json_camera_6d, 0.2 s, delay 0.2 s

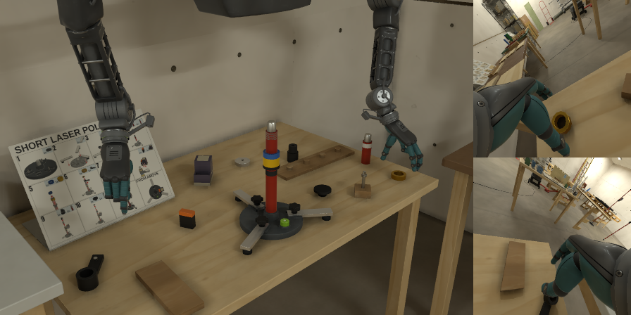R -259 104 1189, 2 90 43, 9 42 -90, 29, tips 15 16 124, 15 77 126, 6 43 74, -10 40 66. L 540 16 1693, 2 91 42, -71 -28 64, 96, tips 15 12 123, 24 -105 124, 6 -106 126, -10 -40 66. Base. Camera 805, -2 -91 -42
{"right": {"position": [-0.259, 0.104, 1.189], "rotation": [0.996, -0.058, 0.070, 0.088, 0.424, -0.901], "gripper": 0.029, "thumb": [0.015, 0.016, 0.124], "index": [0.015, 0.077, 0.126], "middle": [0.006, 0.043, 0.074], "ring": [-0.010, 0.040, 0.066]}, "left": {"position": [0.540, 0.016, 1.693], "rotation": [-0.703, 0.316, -0.638, -0.711, -0.283, 0.644], "gripper": 0.096, "thumb": [0.015, 0.012, 0.123], "index": [0.024, -0.105, 0.124], "middle": [0.006, -0.106, 0.126], "ring": [-0.010, -0.040, 0.066]}, "base": [0.000, 0.000, 0.000]}

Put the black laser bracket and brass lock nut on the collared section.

{"right": {"position": [-0.259, 0.104, 1.189], "rotation": [0.996, -0.058, 0.070, 0.089, 0.424, -0.901], "gripper": 0.029, "thumb": [0.015, 0.016, 0.124], "index": [0.015, 0.077, 0.125], "middle": [0.006, 0.043, 0.074], "ring": [-0.010, 0.040, 0.065]}, "left": {"position": [0.541, 0.027, 1.701], "rotation": [-0.696, 0.318, -0.643, -0.717, -0.280, 0.638], "gripper": 0.065, "thumb": [0.015, -0.007, 0.125], "index": [0.024, -0.087, 0.126], "middle": [0.006, -0.087, 0.126], "ring": [-0.010, -0.040, 0.065]}, "base": [0.000, 0.000, 0.000]}
